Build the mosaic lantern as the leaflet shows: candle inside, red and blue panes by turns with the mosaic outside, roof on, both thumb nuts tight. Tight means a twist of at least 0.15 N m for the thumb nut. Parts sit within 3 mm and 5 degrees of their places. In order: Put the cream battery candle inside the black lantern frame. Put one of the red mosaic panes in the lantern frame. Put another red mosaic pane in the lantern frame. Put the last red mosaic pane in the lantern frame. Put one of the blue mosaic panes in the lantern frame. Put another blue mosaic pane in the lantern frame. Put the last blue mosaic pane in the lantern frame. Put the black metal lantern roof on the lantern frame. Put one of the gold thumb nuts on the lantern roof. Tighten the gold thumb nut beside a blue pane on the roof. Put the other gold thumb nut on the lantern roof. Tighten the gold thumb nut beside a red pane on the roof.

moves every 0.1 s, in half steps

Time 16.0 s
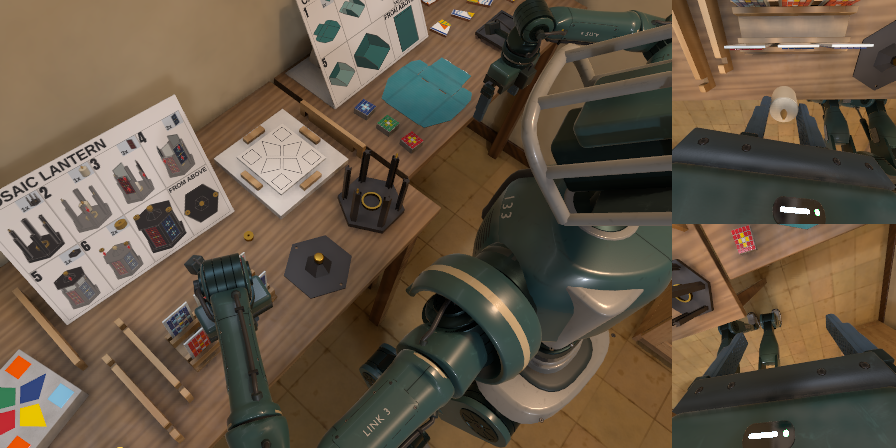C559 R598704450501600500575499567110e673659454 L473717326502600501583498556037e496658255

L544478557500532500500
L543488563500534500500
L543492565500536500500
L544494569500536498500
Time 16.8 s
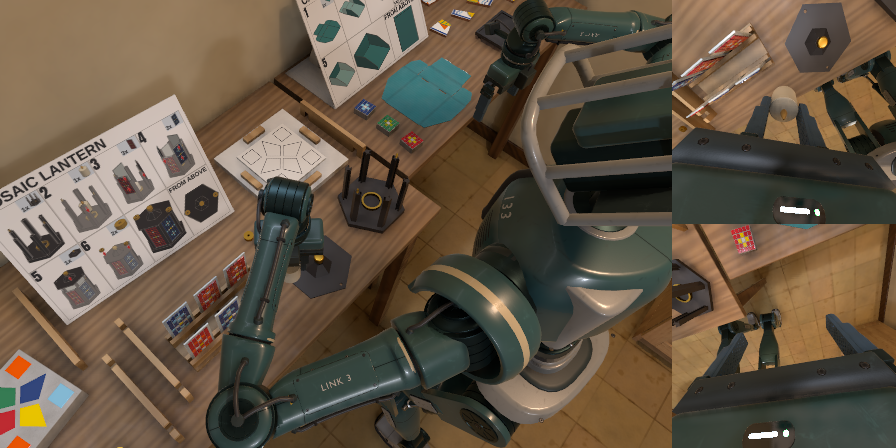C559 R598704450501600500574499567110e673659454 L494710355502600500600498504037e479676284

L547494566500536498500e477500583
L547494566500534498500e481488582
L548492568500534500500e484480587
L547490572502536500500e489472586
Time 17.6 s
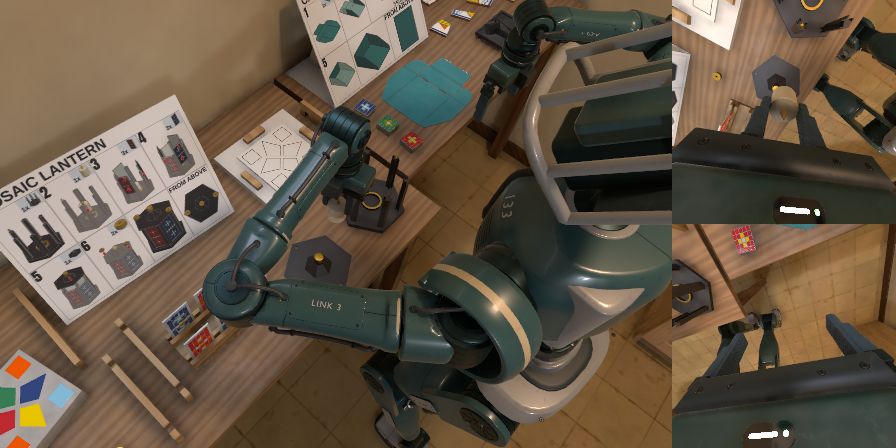C559 R598704450501600500575499567110e673659454 L515706384502600499587498451037e475667323

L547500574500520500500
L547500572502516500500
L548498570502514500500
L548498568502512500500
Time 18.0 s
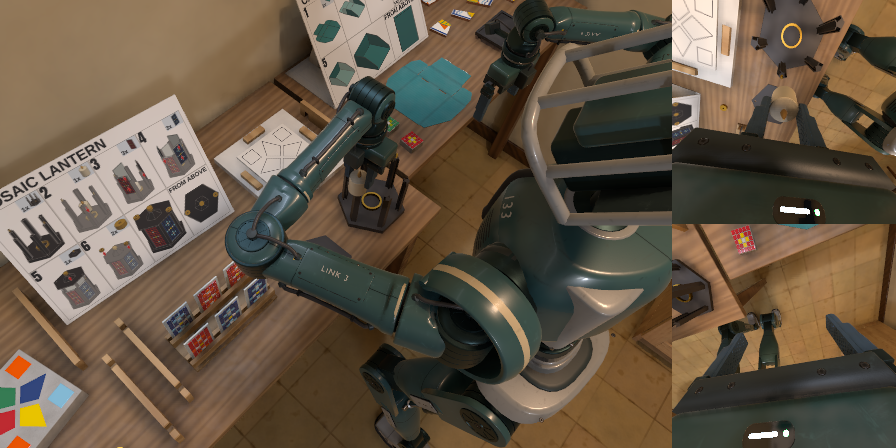C559 R598704450501600500575499567110e673659454 L526706400502600498580498440037e481667343

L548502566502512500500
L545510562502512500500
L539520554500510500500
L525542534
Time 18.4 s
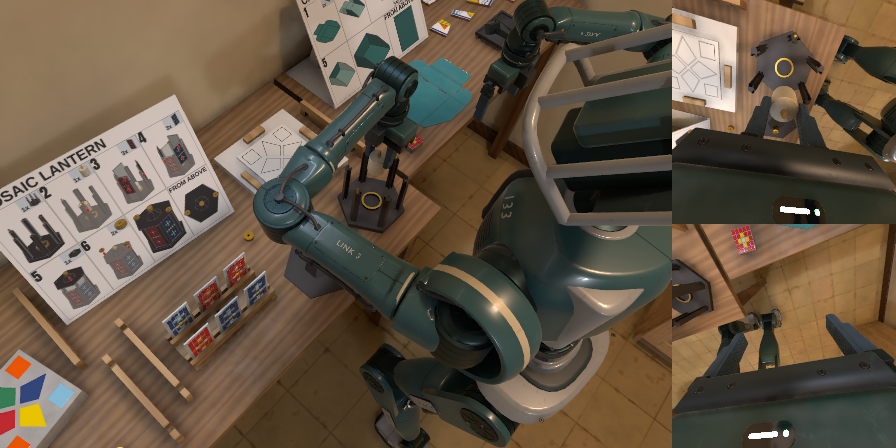C559 R598704450501600500575499567110e673659454 L536709413501600498574498433037e490668357

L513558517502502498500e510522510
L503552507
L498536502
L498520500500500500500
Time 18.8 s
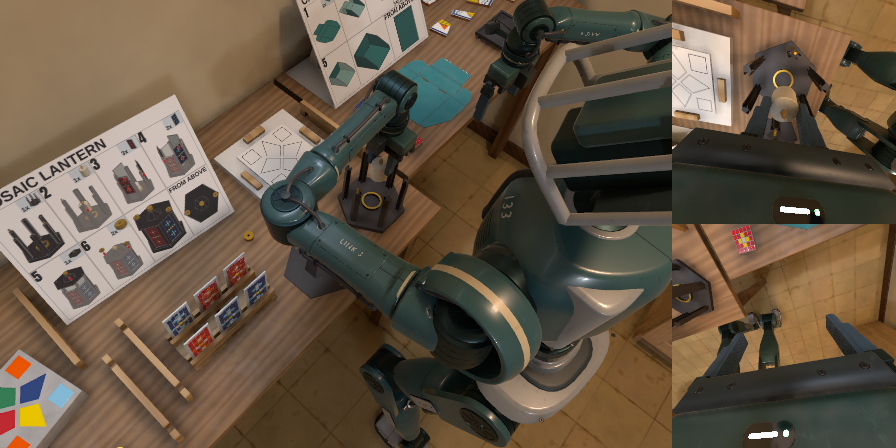C559 R598704450501600500574499567110e673659454 L537719416502600499574498432037e491672358

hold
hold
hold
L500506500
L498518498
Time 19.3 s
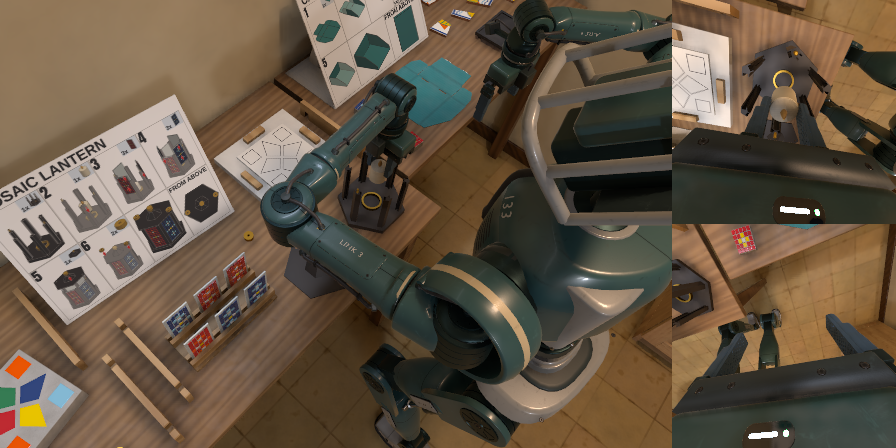C559 R598704450501600500575499567110e673659454 L537721416502600499574498432037e491673358

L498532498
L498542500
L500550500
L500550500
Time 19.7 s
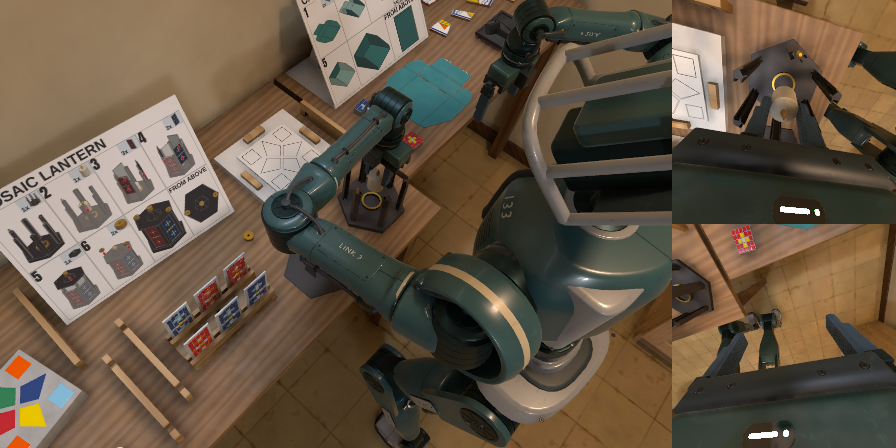C559 R598704450501600500575499567110e673659454 L537730416502600499574498432037e492678357

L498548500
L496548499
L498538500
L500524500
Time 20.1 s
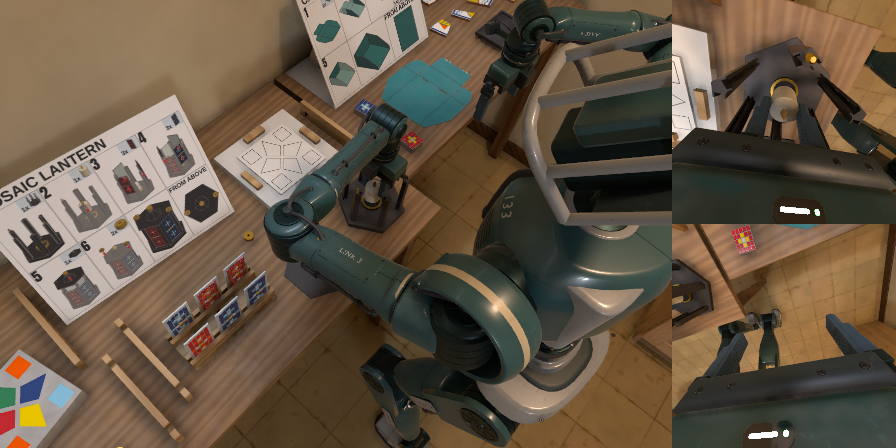C559 R598704450501600500575499567110e673659454 L536740415502600499574498432037e492683356

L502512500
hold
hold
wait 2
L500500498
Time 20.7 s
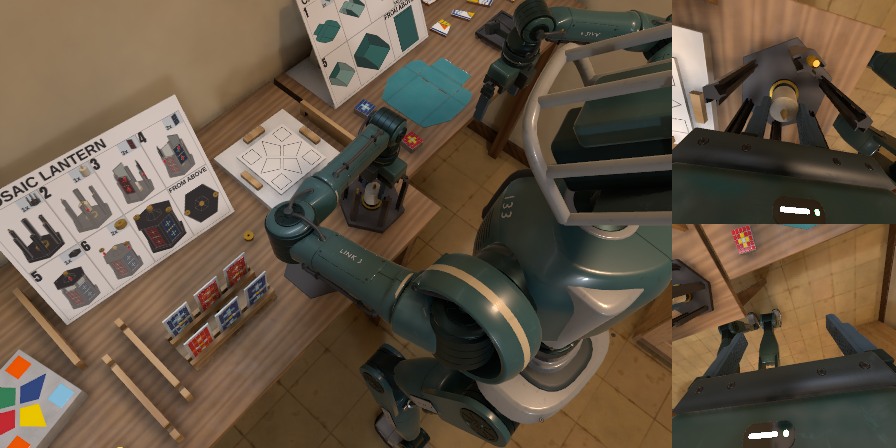C559 R598704450501600500575499567110e673659454 L537741415502600499574498432037e493684356

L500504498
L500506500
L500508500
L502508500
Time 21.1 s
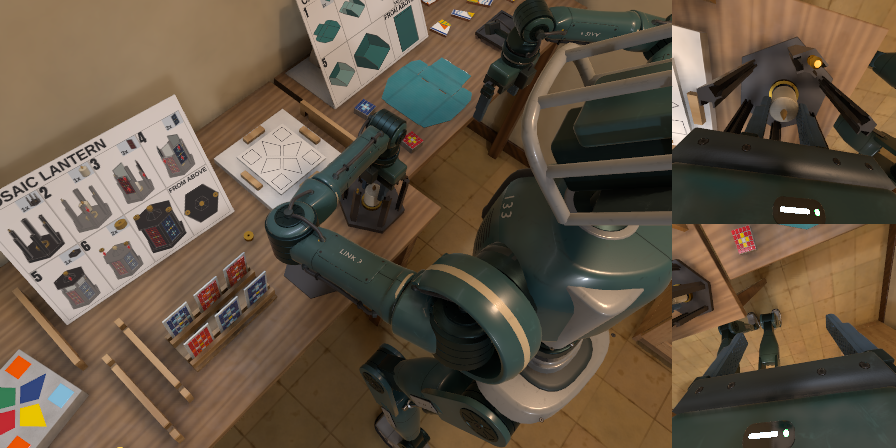C559 R598704450501600500575499567110e673659454 L537743415502600499574498432037e493684356

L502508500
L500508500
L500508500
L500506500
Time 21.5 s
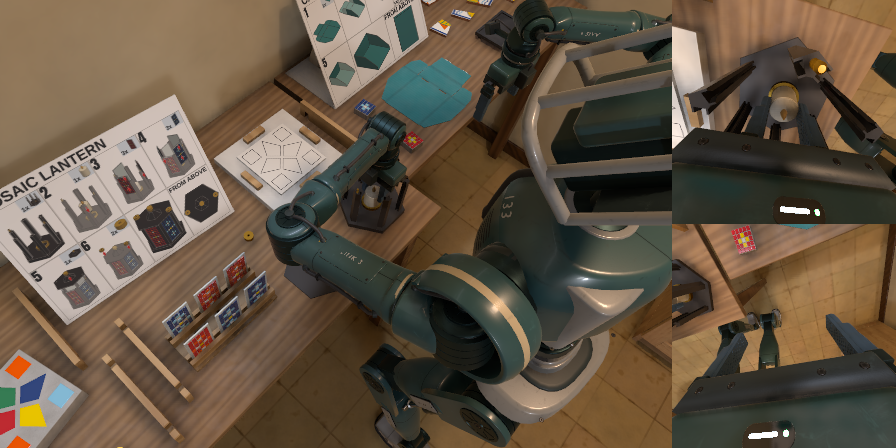C559 R598704450501600500575499567110e673659454 L537744415502600499574498432037e493685356

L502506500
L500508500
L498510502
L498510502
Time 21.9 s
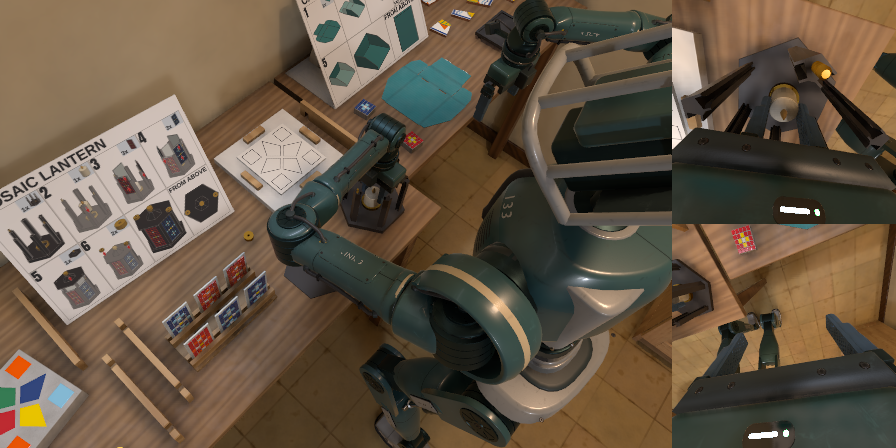C559 R598704450501600500575499567110e673659454 L537746416502600499574498432037e493686356

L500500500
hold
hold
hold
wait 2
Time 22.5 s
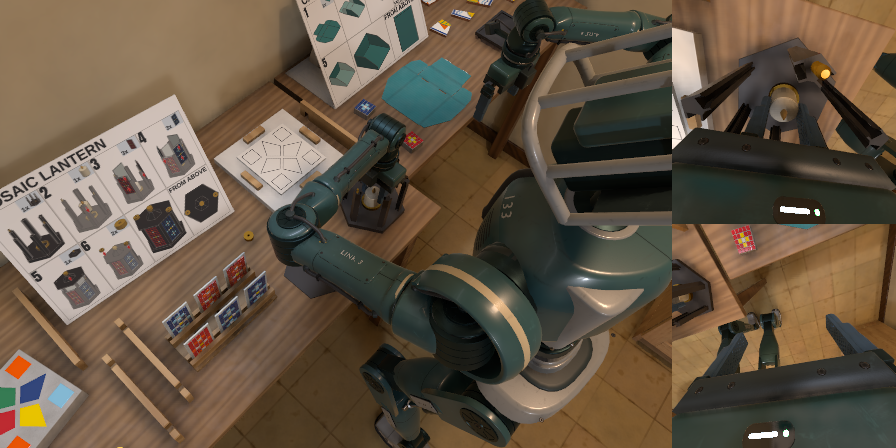C559 R598704450501600500575499567110e673659454 L537746416502600499574498432037e493686356

L500500502500500500514
L500500502500500500512
L500500500
hold
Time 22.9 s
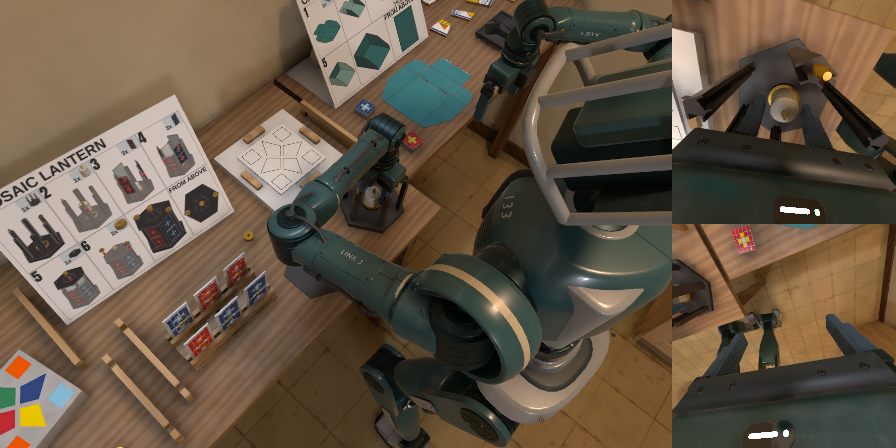C559 R598704450501600500575499567110e673659454 L537746416502600499574498432049e493686356

hold
hold
L500484502
L500464502
L500438502
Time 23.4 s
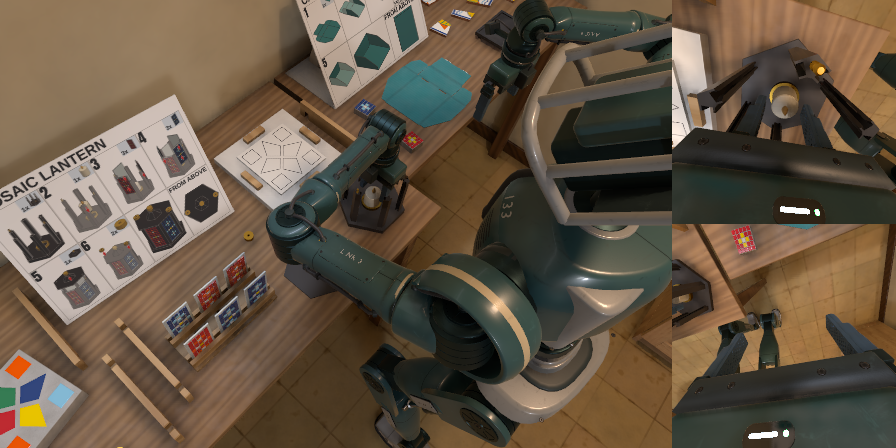C559 R598704450501600500575499567110e673659454 L537742416502600499574498432049e493684356

L498416500
L498406500
L497408497
L486424489
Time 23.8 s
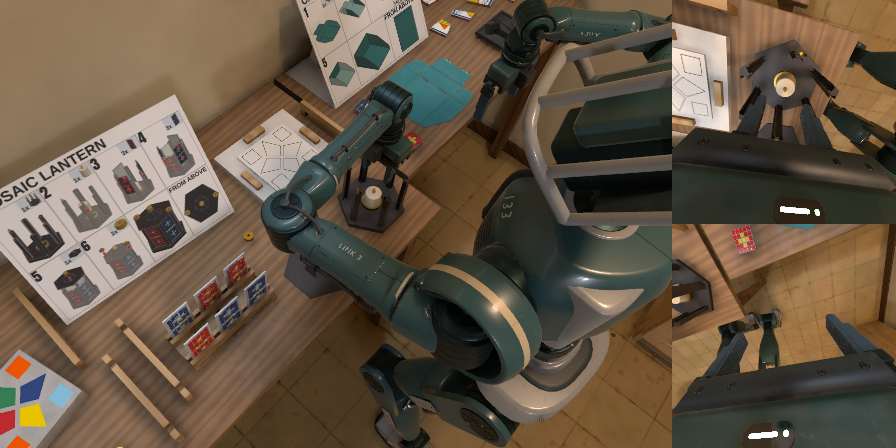C559 R598704450501600500575499567110e673659454 L536722416502600499574498432049e491675357

L470444479498500500496
L453470463e469480458
L438492449500500500496e461492438
L429500441e460500425
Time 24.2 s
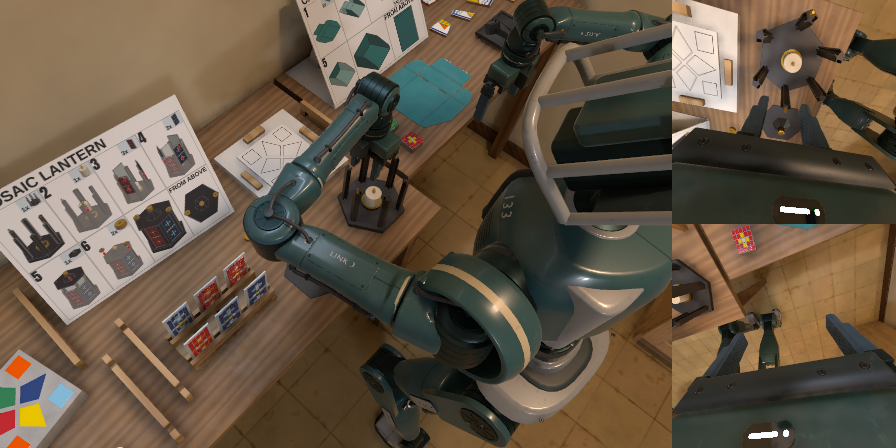C559 R598704450501600500575499567110e673659454 L526714408502600499574498432042e484671348

L425498440e463500420
L425498440e469496421
L425500442500500502496
L424500446
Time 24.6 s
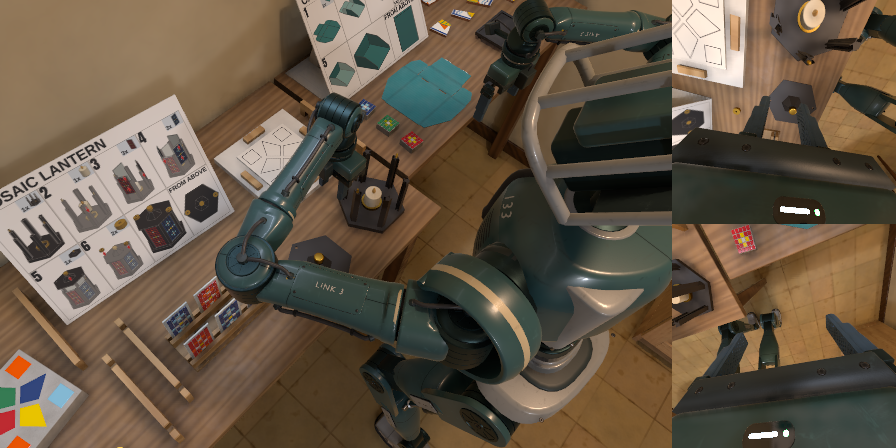C559 R598704450501600500574499567110e673659454 L509714395501600499574499432038e477671330

L426498448498500500500
L426500446
L425502444500500500495
L425502442
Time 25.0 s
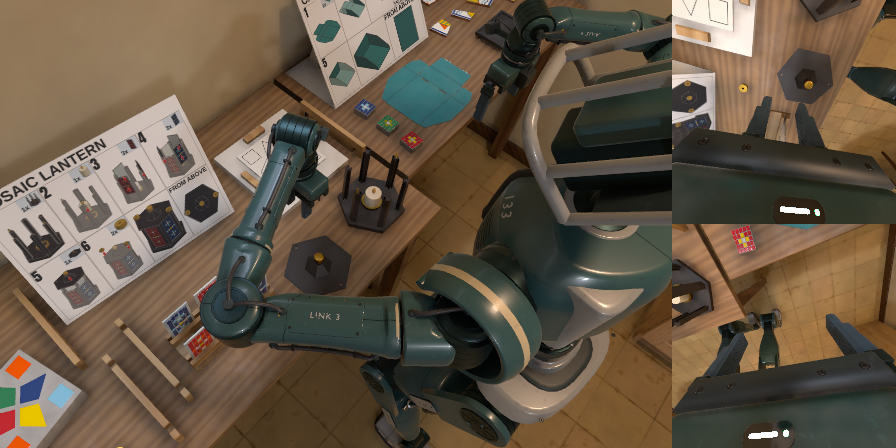C559 R598704450501600500575499567110e673659454 L492714383502600499574498432033e474671313

L427500444
L426500446
L426502448498500502496e505488444
L426502446
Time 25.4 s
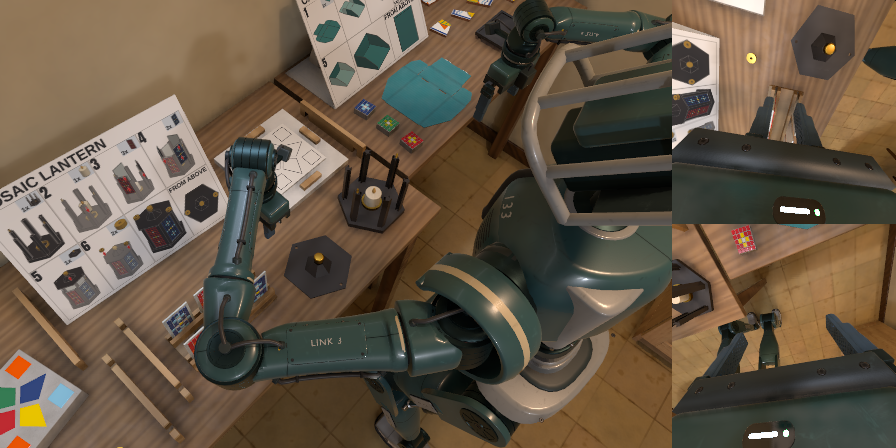C559 R598704450501600500575499567110e673659454 L476714371502600499573498432029e474669299

L430506447
L446526459
L465544476
L486546489500500500500
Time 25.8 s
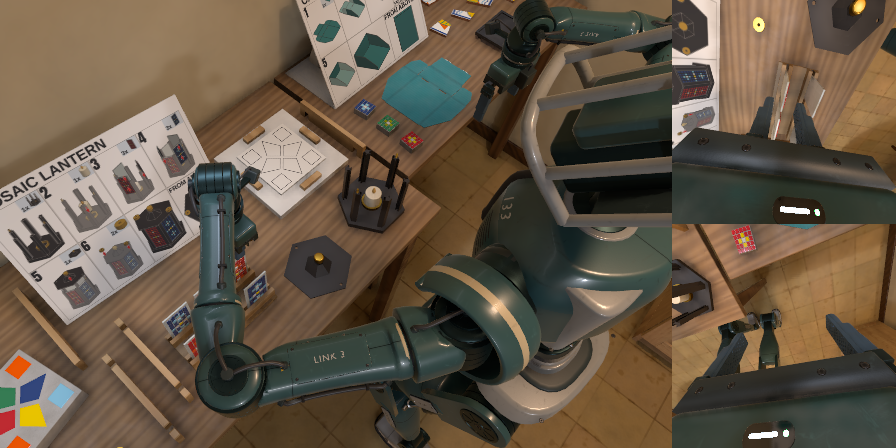C559 R598704450501600500575499567110e673659454 L463720363502600498573498432029e476670291

L499538496
L502520498
hold
L500500500
hold
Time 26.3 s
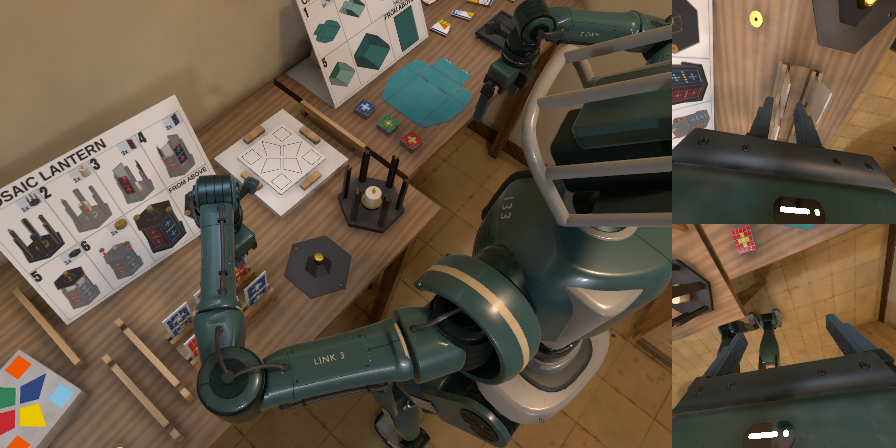C559 R598704450501600500575499567110e673659454 L463725362502600498574498432029e476672291

L500502500500500500496
L500508498
L501516496500500500495
L501528496
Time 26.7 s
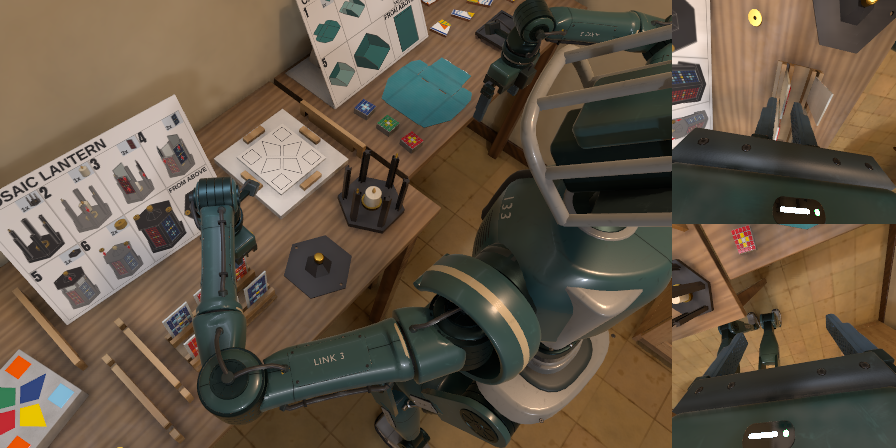C559 R598704450501600500575499567110e673659454 L463727362502600498574498432021e476672290

L498536498
L498532498
L500522500
L500510500
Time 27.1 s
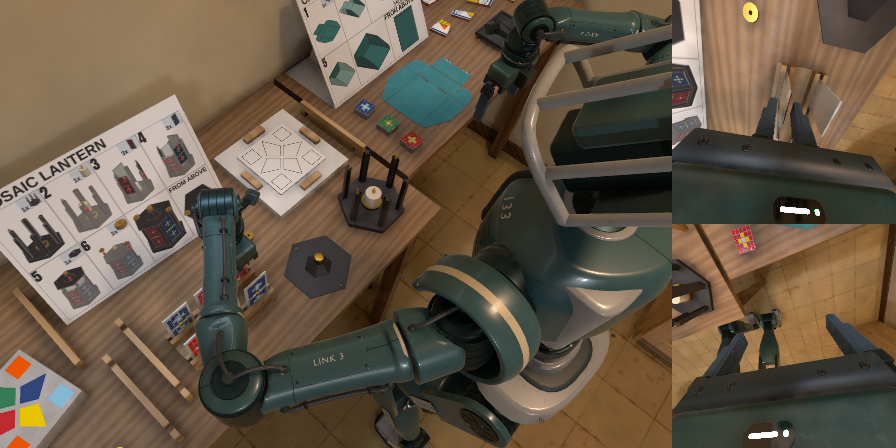C559 R598704450501600500574499567110e673659454 L463733361502600498574498432021e477674290

hold
hold
L500500500500500500480
hold
hold
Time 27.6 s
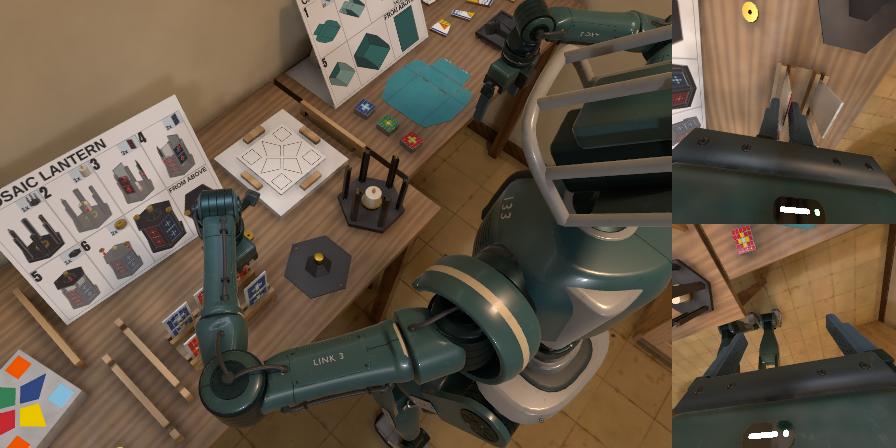C559 R598704450501600500575499567110e673659454 L463734361502600498573498432010e477674290

hold
hold
hold
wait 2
L500486500
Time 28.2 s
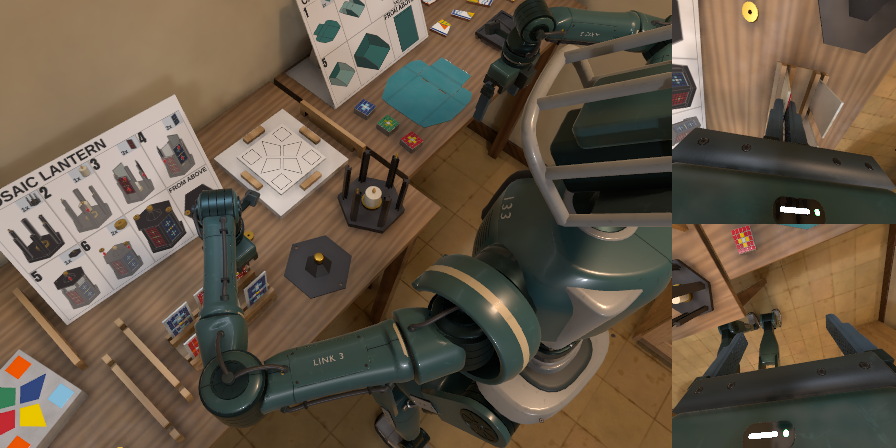C559 R598704450501600500575499567110e673659454 L463734361502600498573498432005e477674290

L500468498
L500444498
L500428500
L500420502e497474503
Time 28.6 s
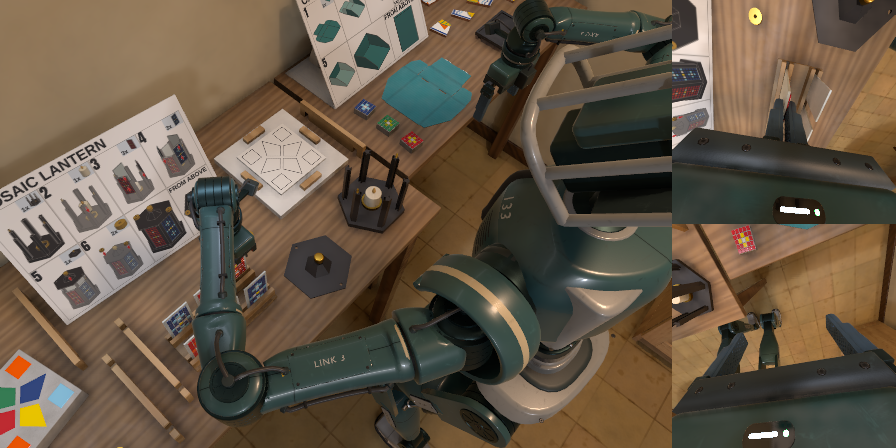C559 R598704450501600500575499567110e673659454 L463722361501600499574498432005e476671290

L501420504e497472505
L505424505e496474507
L513430507
L533446516
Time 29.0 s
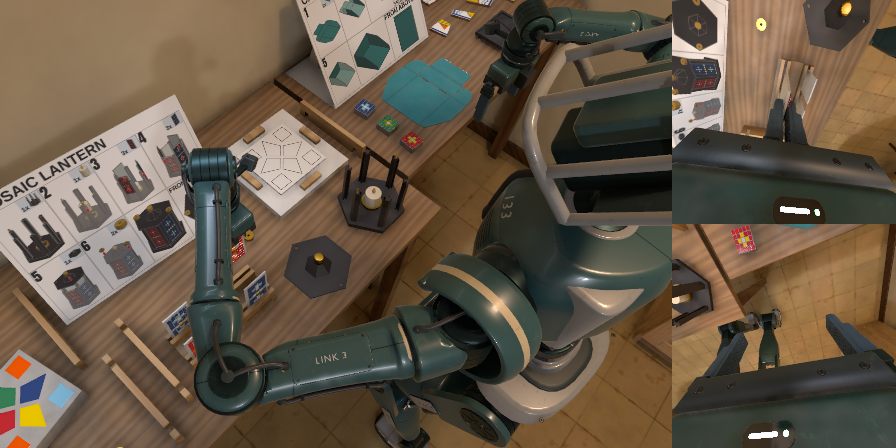C559 R598704450501600500574499567110e673659454 L464705362501600498573498432005e476666292

L552464526
L563476531
L569484532
L568486534
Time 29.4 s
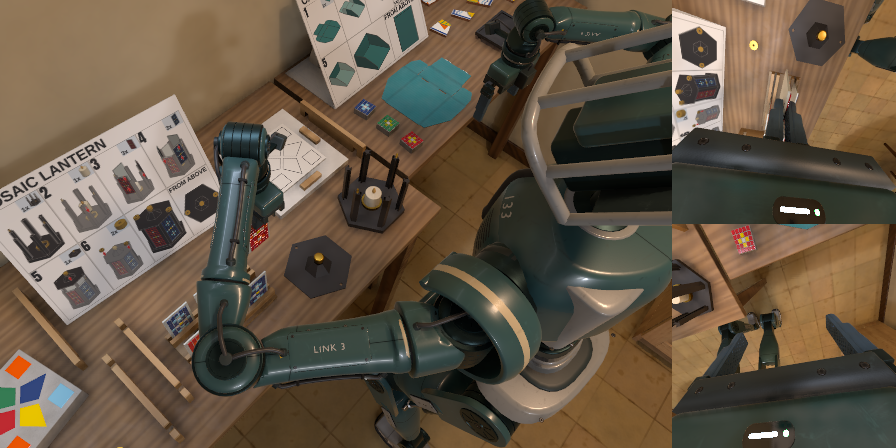C559 R598704450501600500575499567110e673659454 L478699368501600498574498432005e474664298

L569484538
L573482539
L576484538e499476551
L573490539e500466547
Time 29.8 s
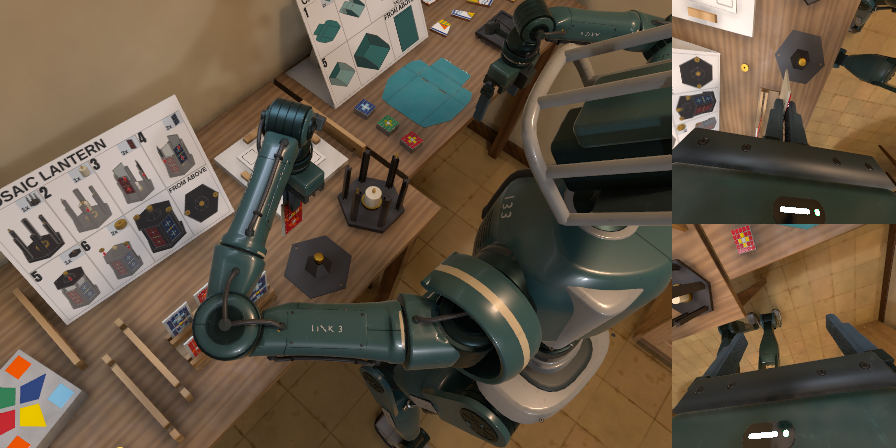C559 R598704450501600500574499567110e673659454 L494696376501600498574498432005e474662309

L569494538
L569498540
L567500540
L567498538
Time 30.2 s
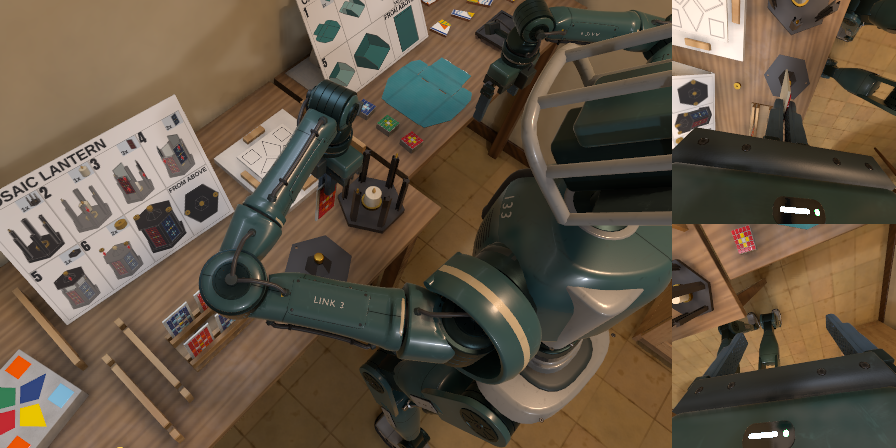C559 R598704450501600500575499567110e673659454 L509695385501600498574498432005e475658322

L567498538
L567498540
L567496540
L570498536
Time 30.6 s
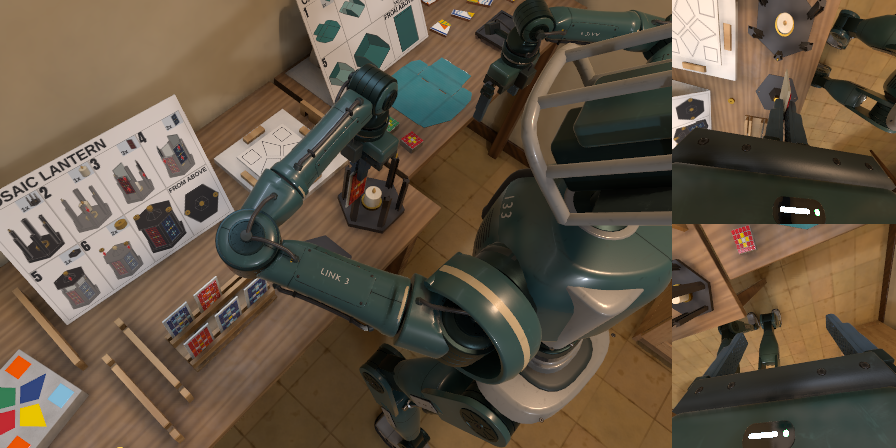C559 R598704450501600500575499567110e673659454 L525695393501600498574498432005e479657337

L572500535e527488562
L572500537e533484563
L569502538
L559512536
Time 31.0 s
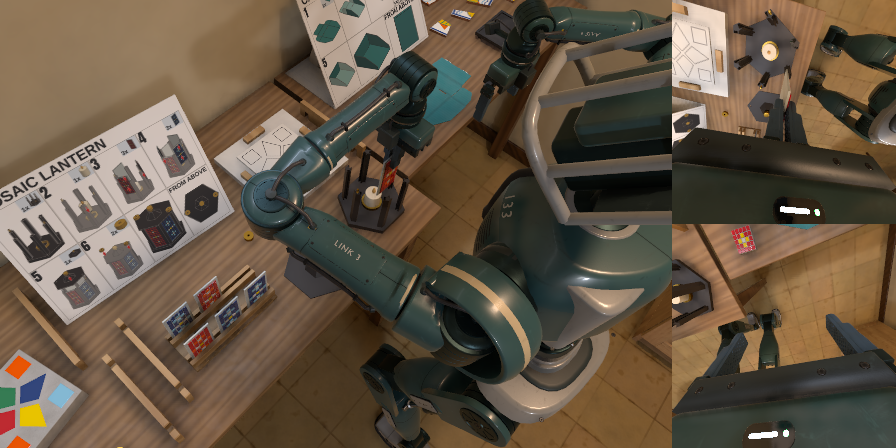C559 R598704450501600500575499567110e673659454 L541695401501600498574498432005e487655351

L545522529
L526530514
L507528504
L500516498
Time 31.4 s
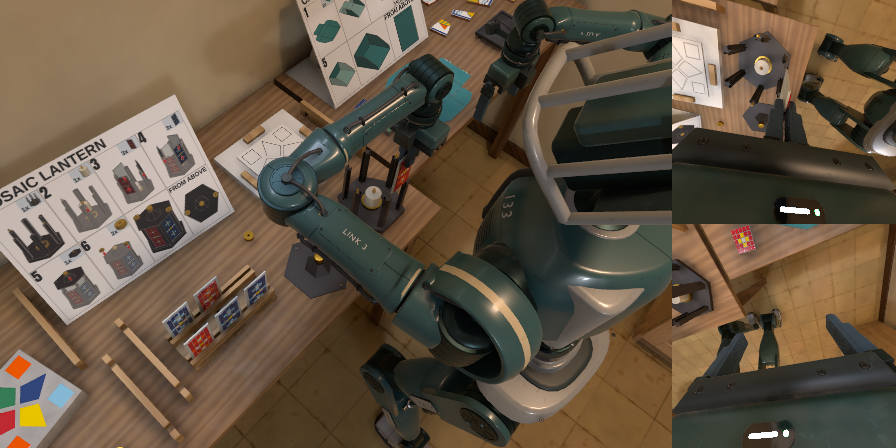C559 R598704450501600500574499567110e673659454 L547701405502600498573498432005e491657357

hold
L500500500
hold
hold
L502500502
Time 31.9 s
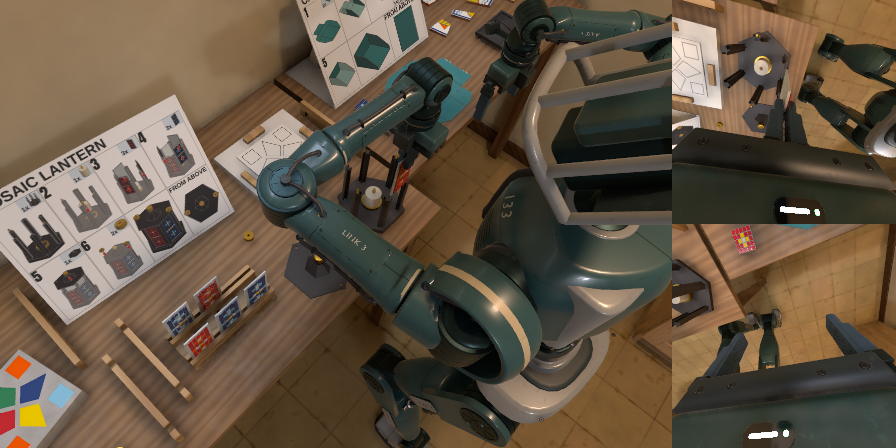C559 R598704450501600500575499567110e673659454 L547701405502600498574498432005e491658357

L502502502
L502504502
L499504504
hold
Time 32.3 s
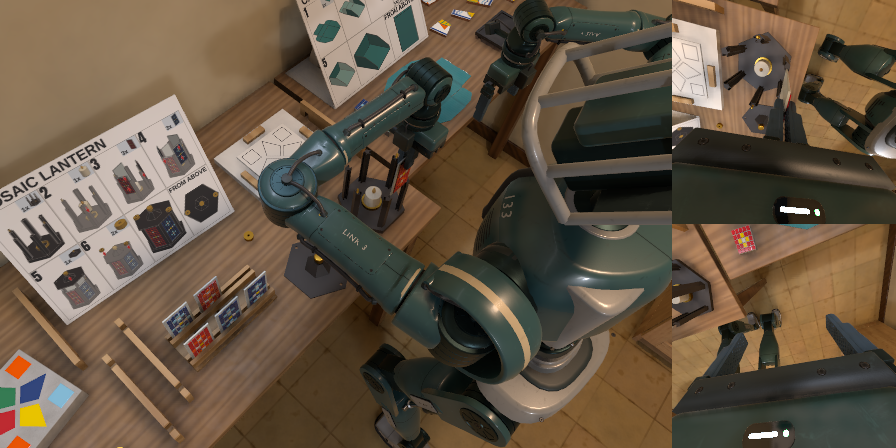C559 R598704450501600500575499567110e673659454 L547702405502600498574498432005e491658357

L502500502
L502500500
hold
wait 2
L502500498
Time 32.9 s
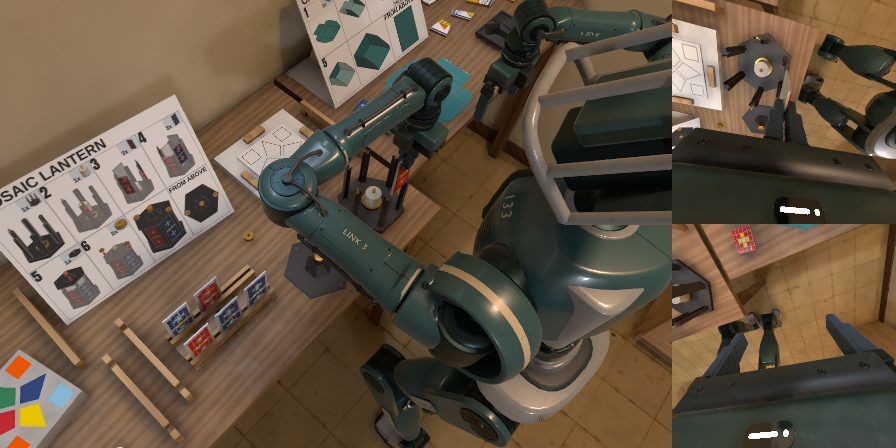C559 R598704450501600500575499567110e673659454 L547702405502600498574498432005e491658358

L500502498
L500504498
L498504498
L500504500
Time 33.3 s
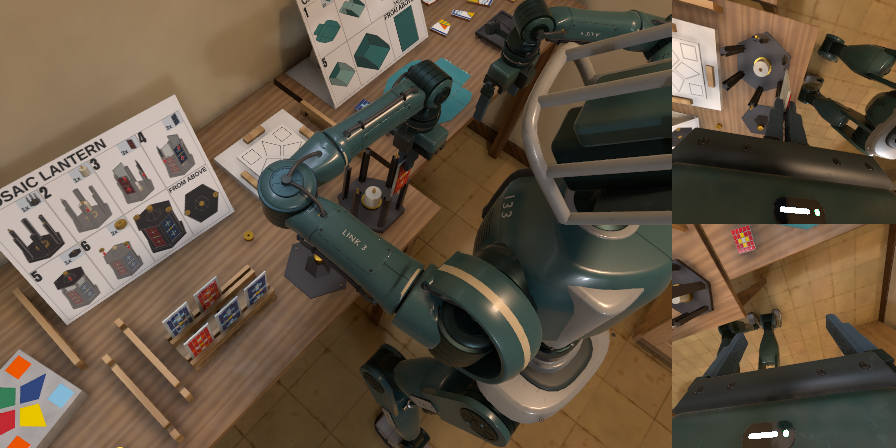C559 R598704450501600500575499567110e673659454 L547703405502600498574498432005e491659357

L500504500
L500506500
L500508500
L500500500
hold
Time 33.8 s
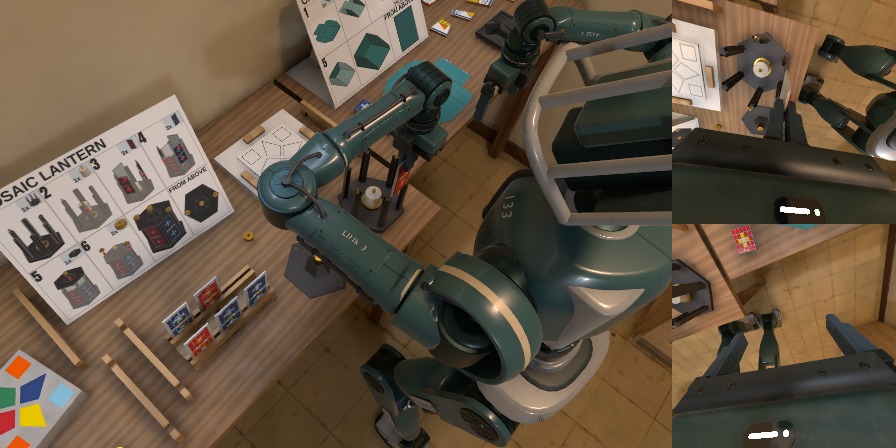C559 R598704450501600500574499567110e673659454 L547704405502600499574498432005e491659357

hold
hold
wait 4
L498502500
L498504500
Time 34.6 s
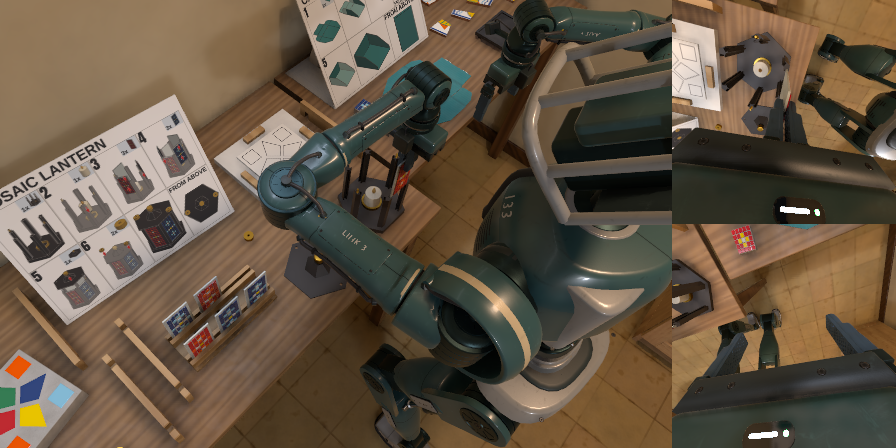C559 R598704450501600500575499567110e673659454 L547704405502600499573498432005e491659357

L498508500
L500500500500500500500
hold
hold
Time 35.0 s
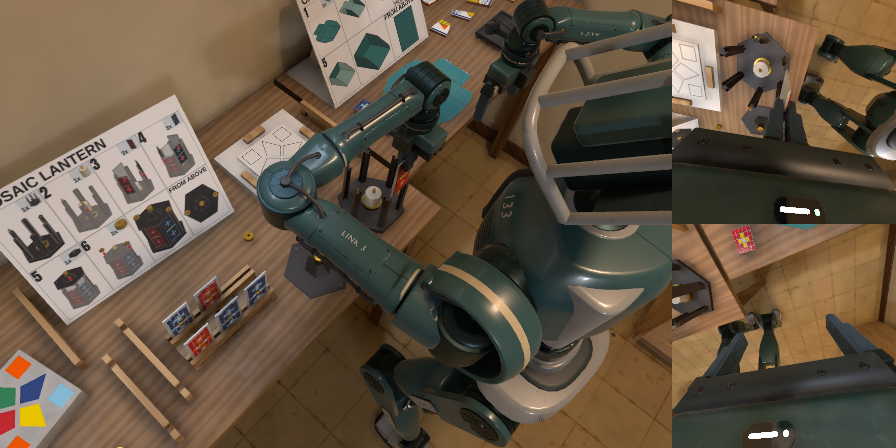C559 R598704450501600500575499567110e673659454 L547704405502600499573498432005e490659357

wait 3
L498500500
hold
L498498498
hold
L498498500
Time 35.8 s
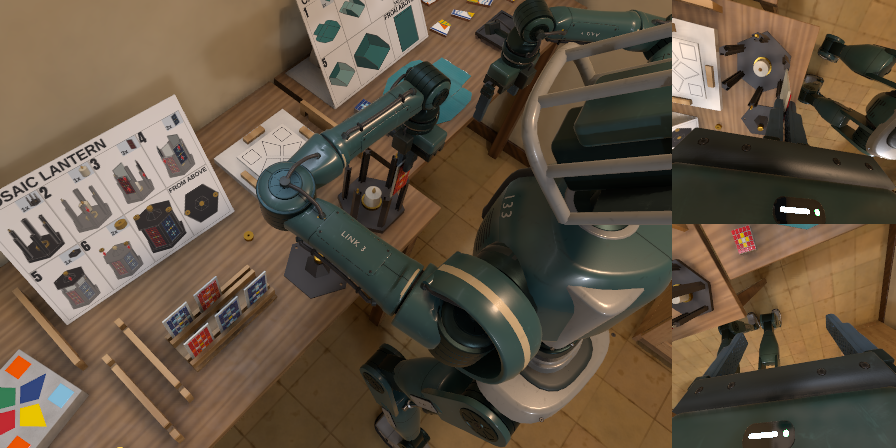C559 R598704450501600500575499567110e673659454 L547703405502600499573498432005e490659357

L498498500
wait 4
L502500502
hold
L502500500
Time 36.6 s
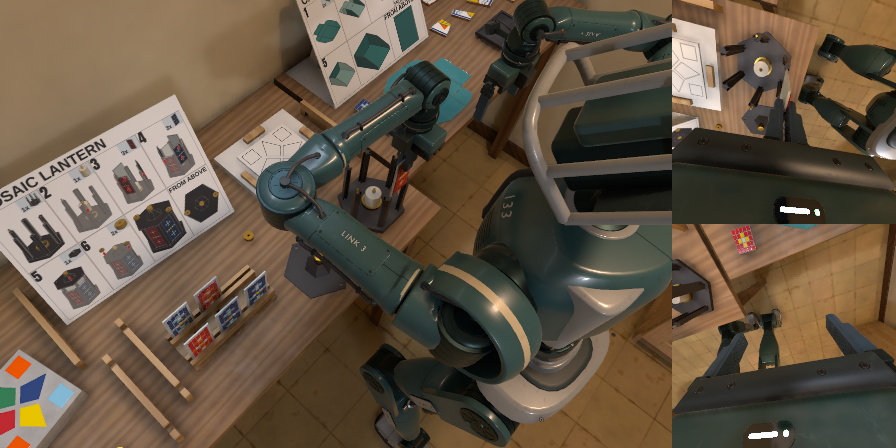C559 R598704450501600500575499567110e673659454 L547703405502600499573498432005e490659357

hold
L502502500
L502504500
L500506500
L500506500
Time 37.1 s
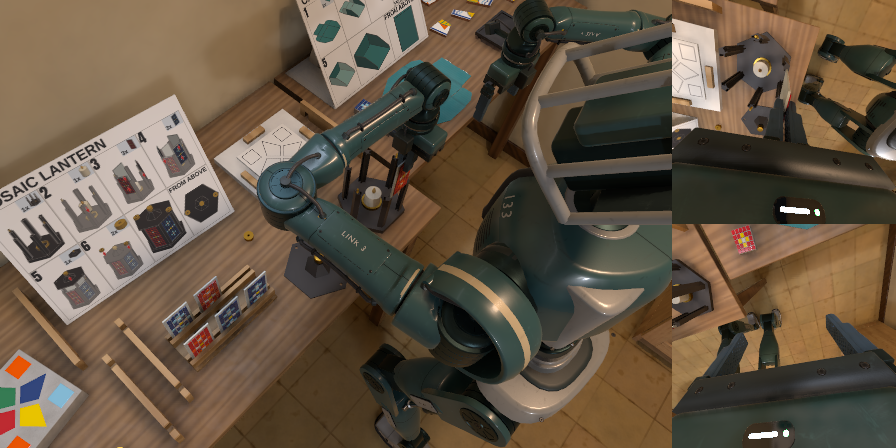C559 R598704450501600500575499567110e673659454 L547704405502600499573498432005e490660357

L500508498
L500510498
L500510498
L500512498
